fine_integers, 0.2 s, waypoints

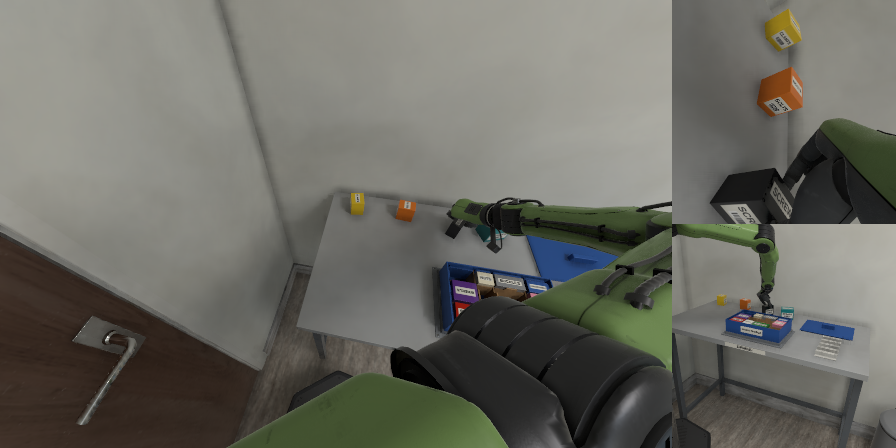R 395 -612 62, 21 -46 -86, 91 41 1, 18, tips 15 24 124, 15 70 125, 6 44 70, -10 40 62. Base. Head -25 52. Camera 118 -32 682, 56 -26 -79, -42 -91 0
39539,-61213,6160,14502,22421,-3848,1771,1537,2397,12440,1501,6974,12516,633,4360,6953,-983,4039,6151,0,0,0,-4376,9090

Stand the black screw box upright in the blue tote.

39636,-61320,7843,14498,22414,-3851,271,1549,2871,12350,1543,6458,12428,628,4355,6834,-983,4034,6030,22,0,5,-4372,9091
